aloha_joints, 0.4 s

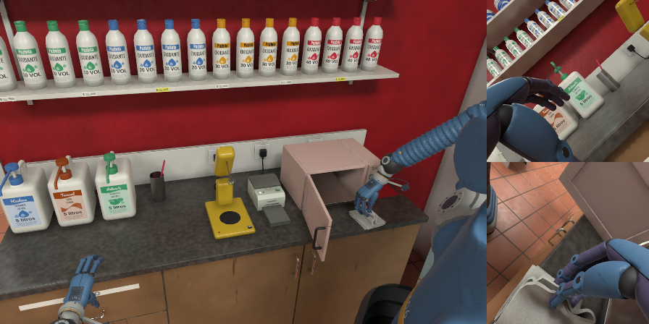R joints 30 117 -78 114 -34 31 90, 276 -724 912, -9 -9 -99, 68 72 -12, 3, tips 14 29 144, 23 47 143, 6 47 143, -11 42 138. L joints 40 20 -25 66 109 -45 -76, 938 119 926, 42 -64 -65, -35 54 -76, 116, tips 15 27 139, 23 -111 142, 6 -111 142, -10 -112 137. Torso joints 474. Camera 176 569 1821, 42 -76 -50, -87 -49 3
[0.700, 0.348, -0.442, 1.149, 1.900, -0.785, -1.327, 1.00, 0.015, 0.027, 0.139, 0.023, -0.111, 0.142, 0.006, -0.111, 0.142, -0.010, -0.112, 0.137, 0.532, 2.042, -1.355, 1.993, -0.586, 0.535, 1.565, 0.03, 0.014, 0.029, 0.144, 0.023, 0.047, 0.143, 0.006, 0.047, 0.143, -0.011, 0.042, 0.138, 0.474]

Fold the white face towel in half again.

[0.701, 0.347, -0.442, 1.146, 1.900, -0.785, -1.328, 1.00, 0.015, 0.027, 0.139, 0.023, -0.111, 0.142, 0.006, -0.111, 0.142, -0.010, -0.112, 0.137, 0.613, 2.079, -1.403, 1.980, -0.511, 0.600, 1.485, 0.00, 0.015, 0.040, 0.143, 0.022, 0.041, 0.140, 0.006, 0.043, 0.141, -0.011, 0.042, 0.138, 0.474]
